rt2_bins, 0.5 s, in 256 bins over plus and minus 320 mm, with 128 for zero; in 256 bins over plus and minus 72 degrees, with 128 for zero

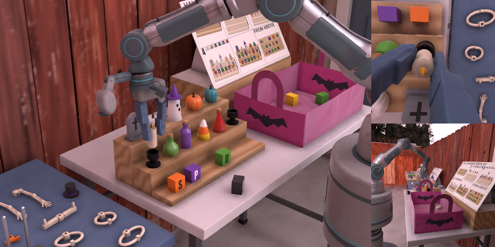R 553 384 171, -16 6 -98, 34 94 0, 24. Base. Camera -345 1408 861, 54 -72 -43, -80 -60 -1

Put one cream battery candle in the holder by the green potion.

0 127 129 125 128 128 128 219 128 128 128
